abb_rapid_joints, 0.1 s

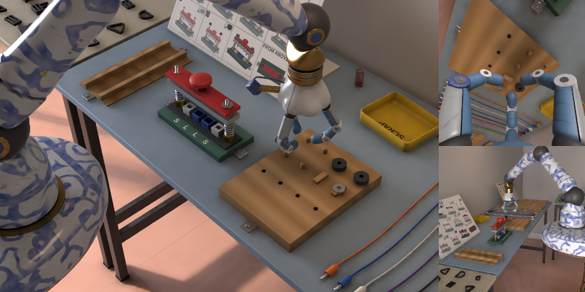R joints 27 39 2 89 -2 52 -30, 528 -223 111, 0 0 -100, 99 10 0, 33, tips 0 -24 132, 21 12 132, -21 12 133. Torso joints 534. Base. Camera -204 -871 988, 47 57 -67, 74 -67 -5
MoveAbsJ [27.2,39.2,2.4,88.7,-1.6,52.1,-30.3], vmax, fine, tool0;
g_MoveTo 32.5;
Set_thumb [0.0,-24.2,132.0];
Set_index [21.3,11.9,132.3];
Set_middle [-20.9,12.2,132.7];
Set_torso [534.3];
Set_base [0.0,0.0,0.0];

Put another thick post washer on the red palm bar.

MoveAbsJ [31.5,45.4,2.5,80.4,-2.3,53.8,-36.5], vmax, fine, tool0;
g_MoveTo 32.6;
Set_thumb [0.0,-23.8,132.1];
Set_index [21.5,11.9,132.3];
Set_middle [-20.2,11.5,132.8];
Set_base [0.1,0.1,0.0];
